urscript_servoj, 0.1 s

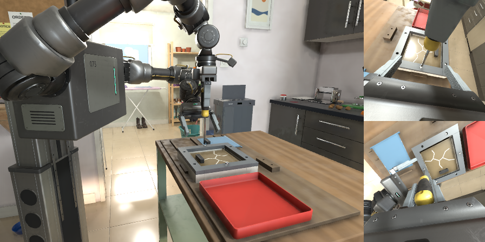R joints 127 -9 -107 88 -68 37 -4, 465 57 1110, 0 0 -100, 22 -98 0, 33. L joints 85 46 -90 134 -38 -21 99, 457 72 1006, 33 -72 -62, -91 -41 0, 110. Torso joints 730. Base. Camera 474 -670 1216, -12 97 -23, 99 12 0
servoj([2.2169, -0.1498, -1.8727, 1.5289, -1.1829, 0.6535, -0.0775]) # right
rq_move(179) # right
servoj([1.4756, 0.8082, -1.5792, 2.3443, -0.6654, -0.3713, 1.7353]) # left
rq_move(0) # left
set_torso([0.730])
set_base([0.000, 0.000, 0.0000])

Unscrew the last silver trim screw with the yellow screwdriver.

servoj([2.2013, -0.1516, -1.8767, 1.5336, -1.1768, 0.6360, -0.0710]) # right
rq_move(254) # right
set_base([0.000, 0.000, 0.0002])
